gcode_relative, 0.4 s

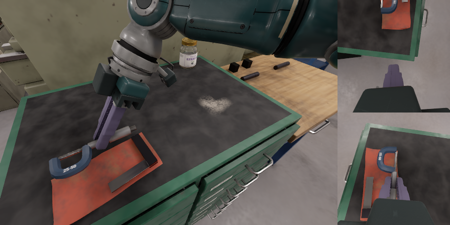R 376 -3 967, -3 56 -83, 100 5 0, 11. L 320 223 1021, 5 -25 -97, -98 -21 0, 0. Head -28 44. Camera 172 -38 1192, 64 -34 -69, -47 -88 0

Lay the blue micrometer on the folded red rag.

T1 G91 G1 X-1.9 Y15.1 Z-33.4 A-0.5 B-0.3 C3.4 S0.0
T2 G91 G1 X0.0 Y0.0 Z0.0 A0.0 B0.0 C0.0 S0.2
